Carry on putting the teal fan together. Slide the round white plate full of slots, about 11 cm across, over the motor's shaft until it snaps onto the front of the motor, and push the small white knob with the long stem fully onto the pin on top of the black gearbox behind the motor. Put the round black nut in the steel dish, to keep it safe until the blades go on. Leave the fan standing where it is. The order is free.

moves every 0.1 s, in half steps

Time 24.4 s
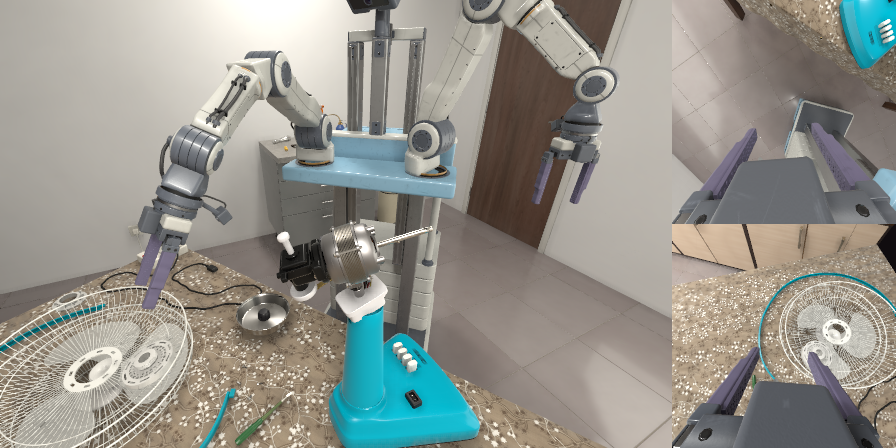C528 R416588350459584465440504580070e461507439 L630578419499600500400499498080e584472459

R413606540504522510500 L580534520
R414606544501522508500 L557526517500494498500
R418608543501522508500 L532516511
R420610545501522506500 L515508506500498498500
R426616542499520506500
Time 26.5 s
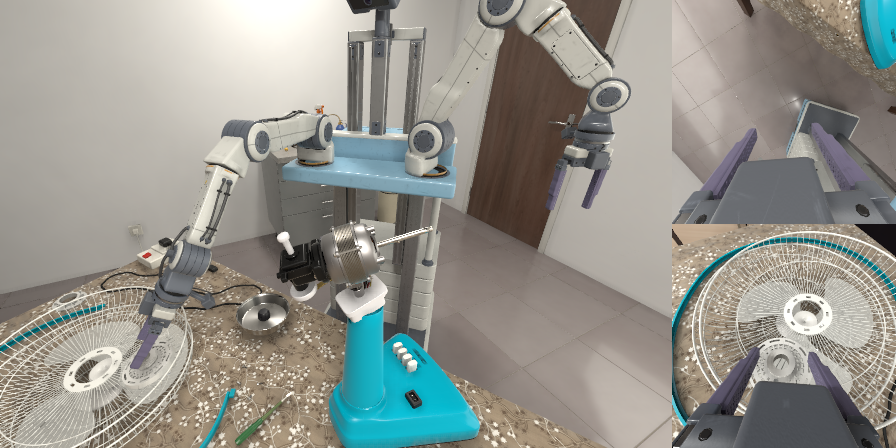C528 R389642367445581478465501593070e446541432 L639583422500600500400500495080e592474457

R508542501
R506530501
R504518499
hold
hold
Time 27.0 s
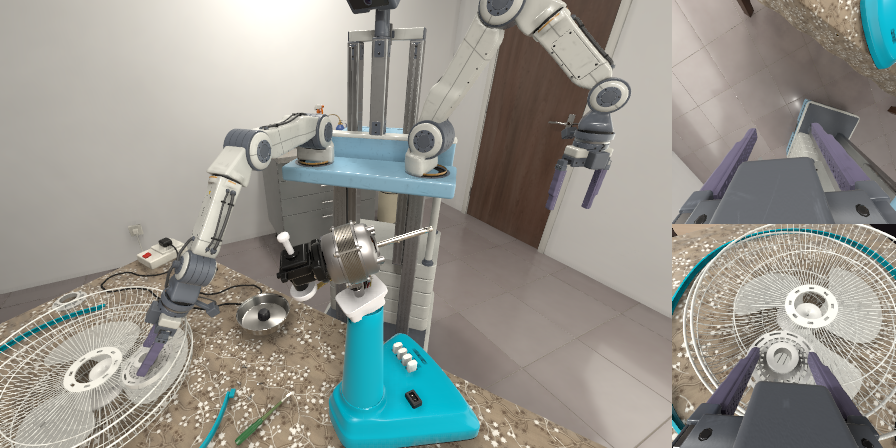C528 R390647367445580478464501593070e447546431 L639583422500600500400500495080e592474457

hold
R500500500500500502460
R500500502500500502460
R500500502500500500460
R500500502500500500490
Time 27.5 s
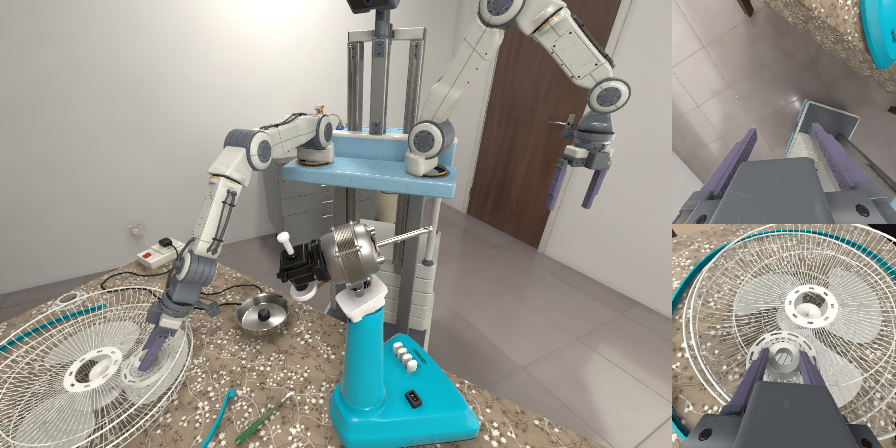C528 R390647367444580478464501593043e447546431 L639583422500600500400500495080e592474457

R500500500500500500490
R500500500500500500490
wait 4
R496478499
R493452497
R495416495500498502500
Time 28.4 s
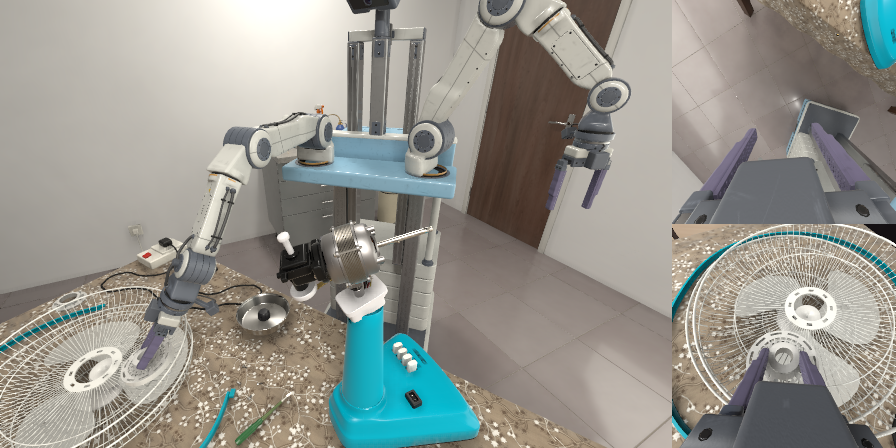C528 R389644367444580478464501593043e447544431 L639583422500600500400500495080e592474457

R504392497503496506500
R518374501506492511500
R531364505508488515500
R546362509509486519500
R557366513509484519500
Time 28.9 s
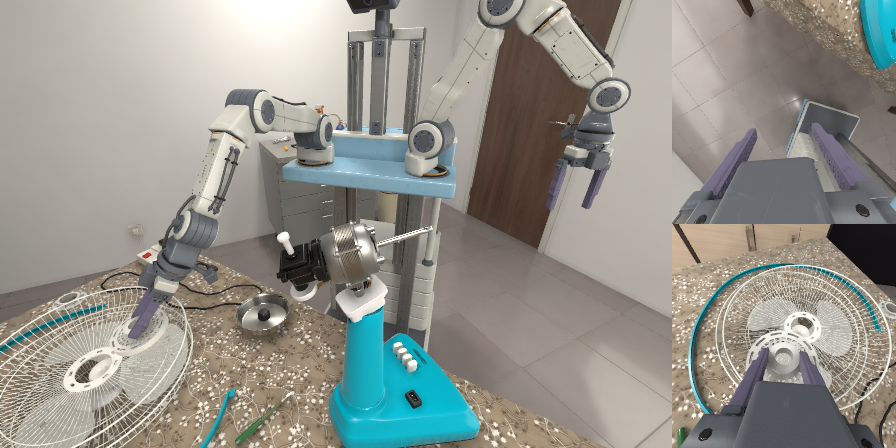C528 R393619367440576477459495591043e452523434 L639583422500600500400500495080e592474457

R569376513509482521500
R579388512509482521500
R591400514509482521500
R602408516507480519500
R609414521507480519500
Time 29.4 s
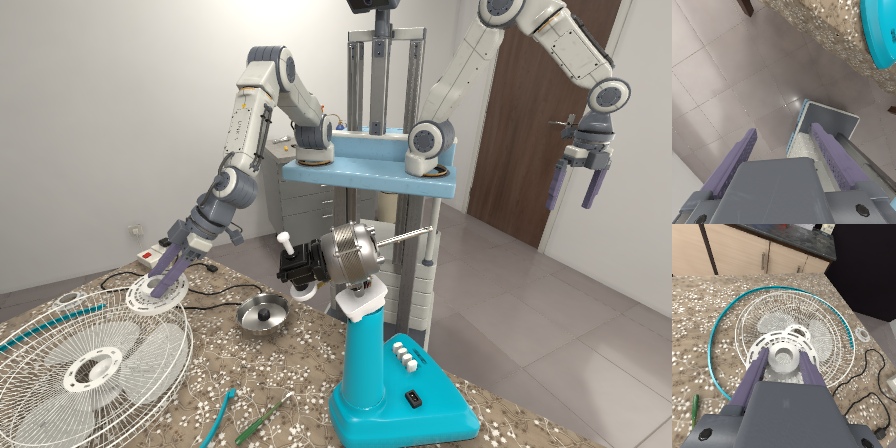C528 R410596370432568473448483584043e465503441 L639583422500600500400500495080e592474456

R615418522507480521500
R616420518507480521500
R620420514507478521500
R621420509507478519500
R625422509507478519500
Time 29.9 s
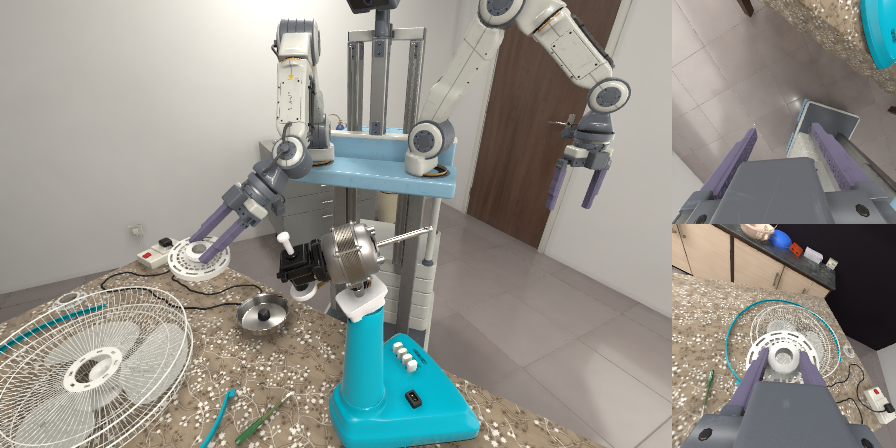C528 R435579374428560465439471574043e480491450 L639583422500600500400500495080e592474456

R627428510505478519500
R629432512505478519500
R631436512505478519500
R633438511505478521500
R635442509505478521500
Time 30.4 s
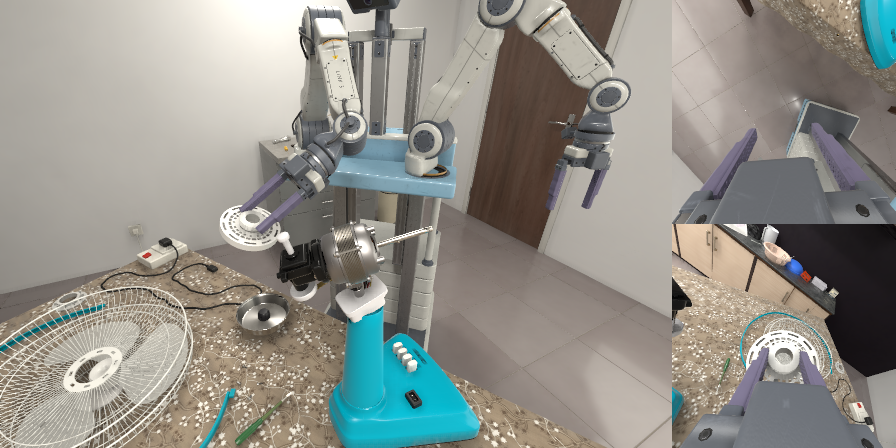C528 R462564376426551455434459562043e493485459 L639583422500600500400500495080e592474456

R635446509505476521500
R635448507505476519500
R634448505505474519500
R636448503505474521500
R636450501503474522500
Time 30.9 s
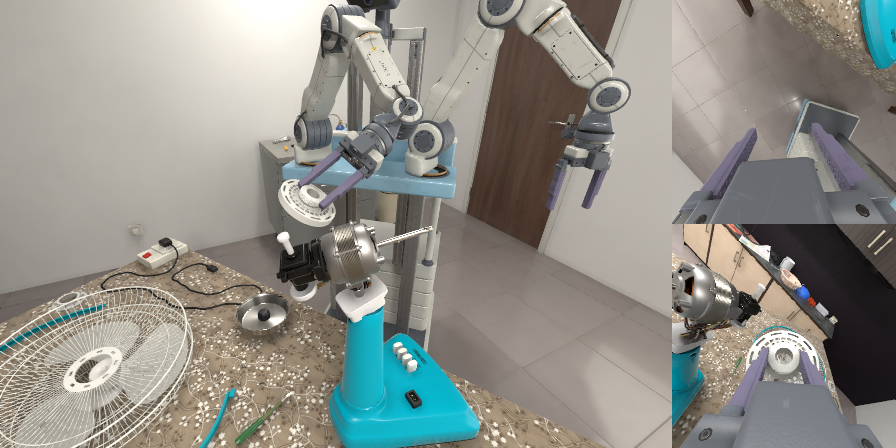C528 R487554377428543445431448550043e505484465 L639583422500600500400500495080e592474456

R635454497504474524500
R636458491506474523500
R639464484506472525500
R642468478506472525500
R642474463506470527500
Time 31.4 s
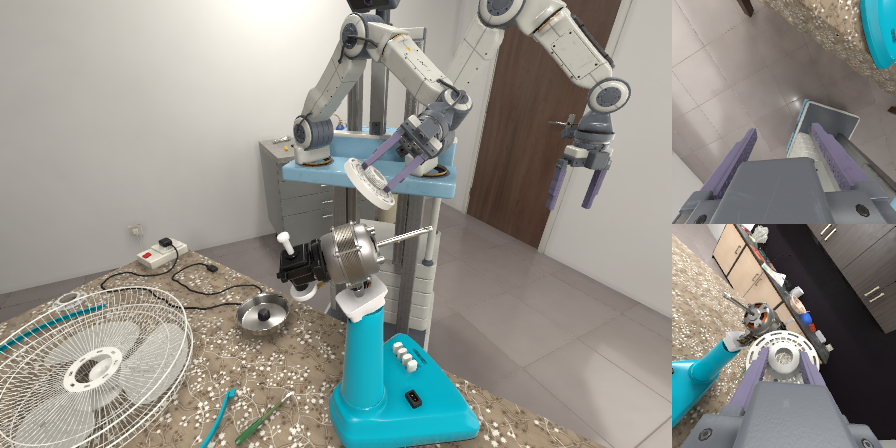C528 R518545375434532432433433533043e517489466 L639583422500600500400500495080e592474457

R640480448507470529500
R631486433509470533500
R621492422512470535500
R596500414512470537500
R569512408514474538500
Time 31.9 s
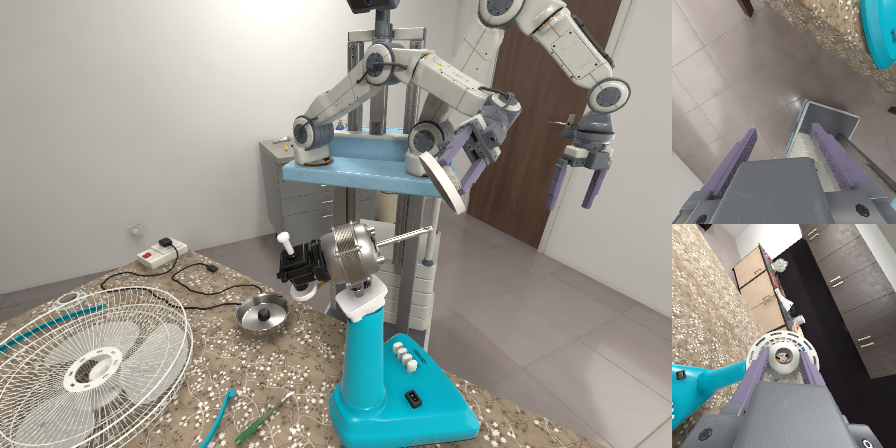C528 R545542362443524422446417515043e530505460 L639583422500600500400500495080e592474457

R528526409516480540500
R493536414518486540500
R463540431518492536500
R448540452514496526500
R447532472508498515500
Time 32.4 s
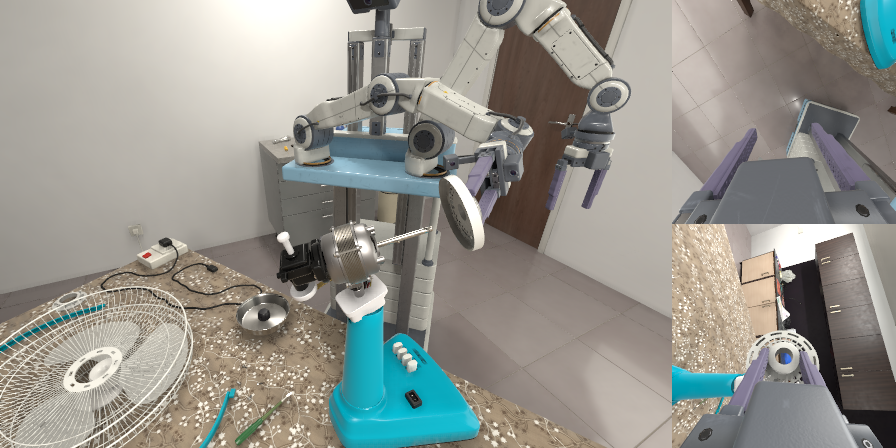C528 R544549346445519419468405500043e531519451 L639583422500600500400500495080e592474457

R453522487
R469510497
R484504501
R494502501
hold
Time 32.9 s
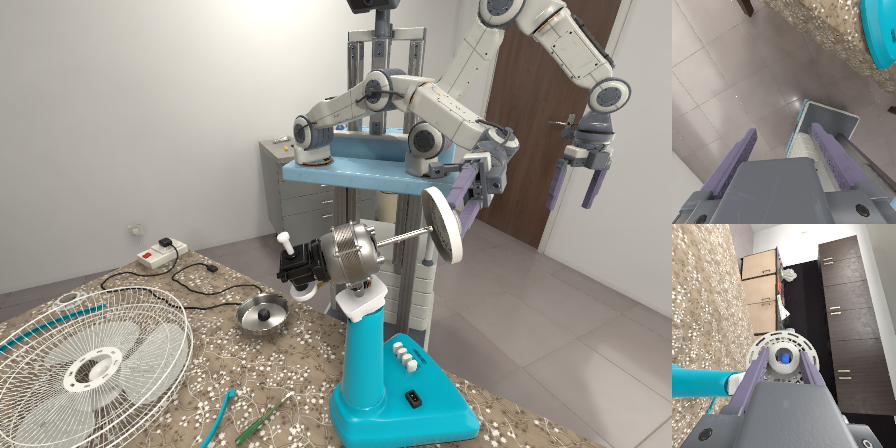C528 R539552345445519419471404498043e529517450 L639583422500600500400500495080e592474457

hold
hold
R486506500500502502500
R470512501
R454516501
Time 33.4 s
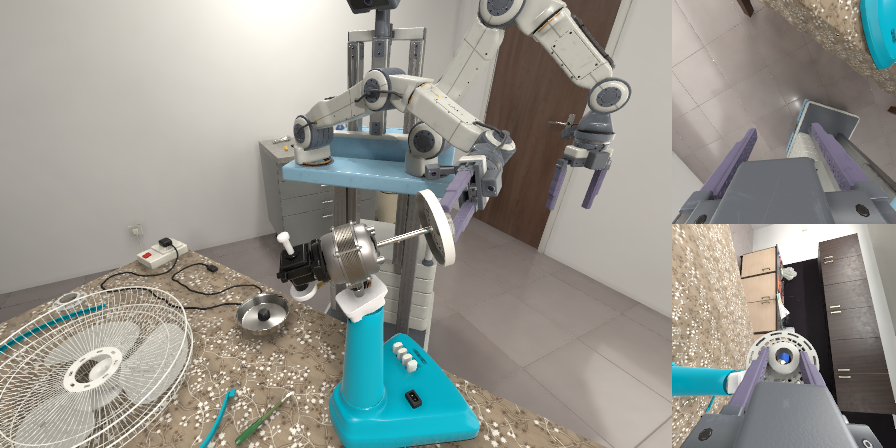C528 R536553345444519419471404498043e528516449 L639583422500600500400500495080e592474457

R445516499
R443516497
R441516495
R441518497
R445518499
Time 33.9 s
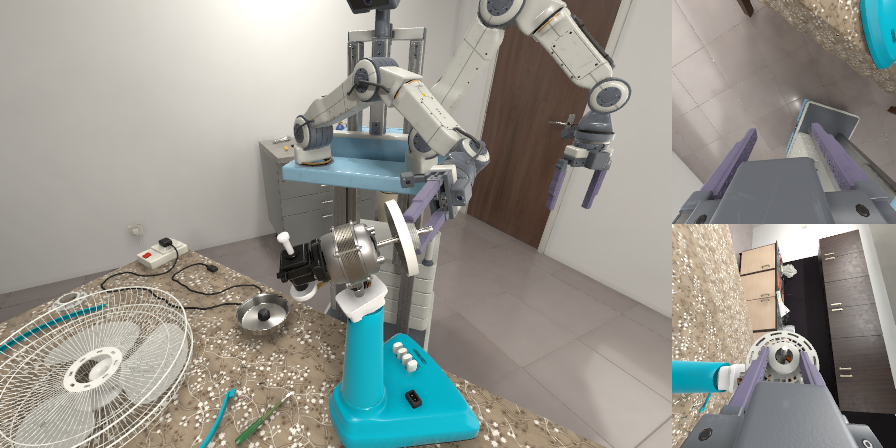C528 R524556344444518419472404498043e522511448 L639583422500600500400500495080e592474457

R455516499
R469512499
R479508497
R486504498
R488504500
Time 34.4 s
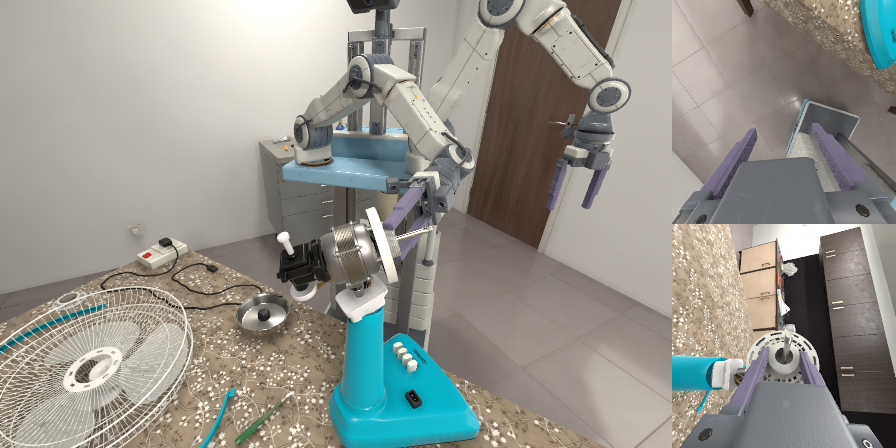C528 R518559344444519419471404498043e519509447 L639583422500600500400500495080e592474457

R488502500
R490502500
R492502501
R494504501
hold
hold
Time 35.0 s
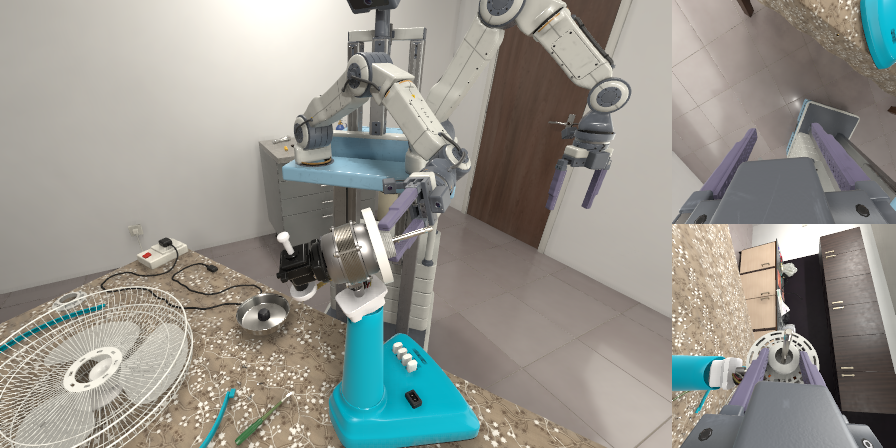C528 R517559343444518419471404498043e518508447 L639583422500600500400500495080e592474457

R500500500500500500500
L500498500
hold
hold
R500500500500500500525
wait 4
R509498503
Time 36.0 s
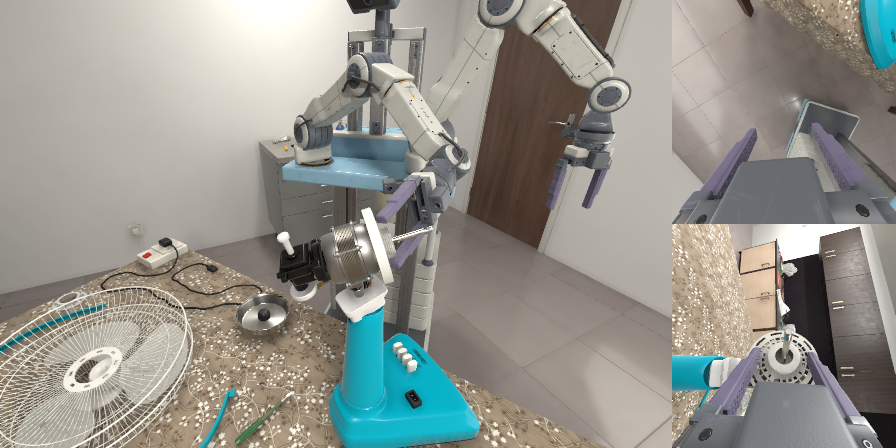C528 R517559343444518419471404498068e518508447 L639582422500600500400500495080e592474457

R523496504500502502500
R549488504
R574478507
R592470506
R598468507
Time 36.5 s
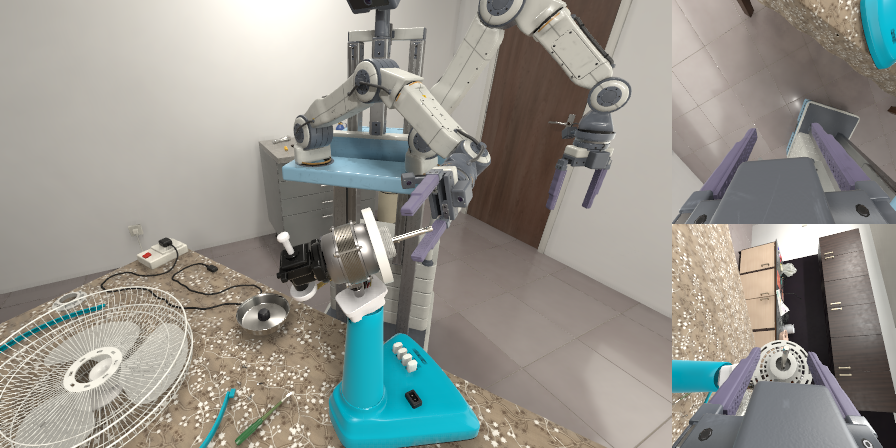C528 R527556344443518420472404498068e524512448 L639582422500600500400500495080e592474457

R594472505
R588476504
R570480505500498500500
R549486504
R529492504
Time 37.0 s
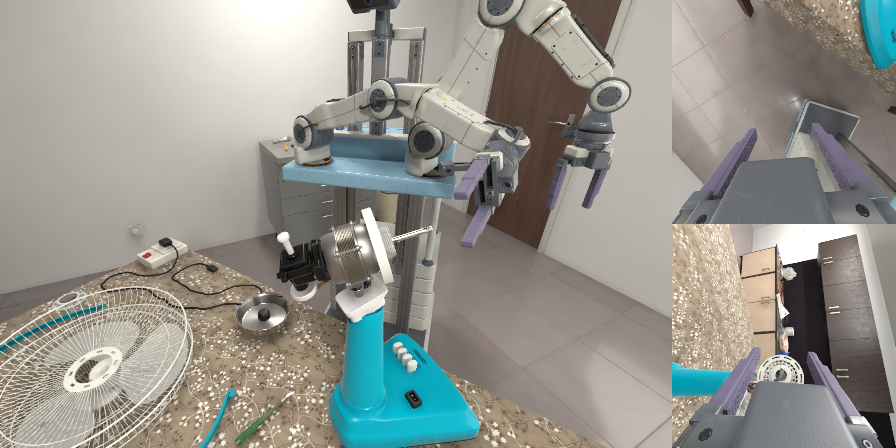C528 R543551345443518420472404498068e532522450 L639582422500600500400500495080e592474457

R514496500
hold
R502498500
hold
hold
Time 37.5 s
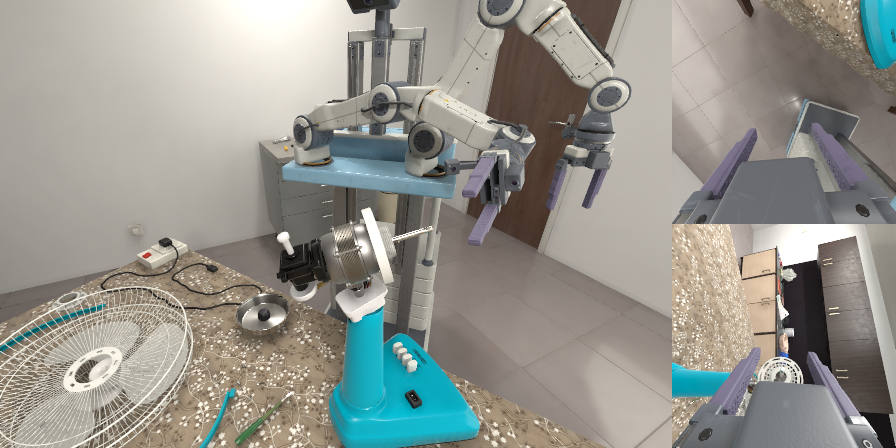C528 R545551346444518420472404498068e533524450 L639582422500600500400500495080e592474457

hold
hold
hold
hold
hold
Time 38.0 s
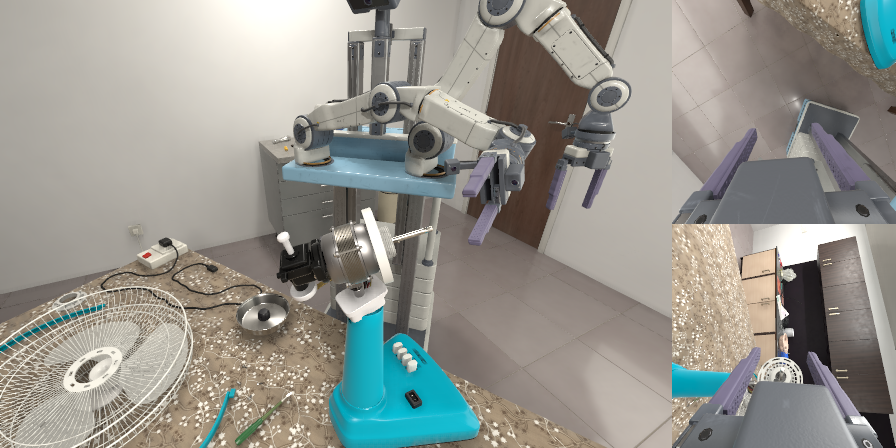C528 R546551346444518419472404498068e533523450 L639582422500600500400500495080e592474457

done
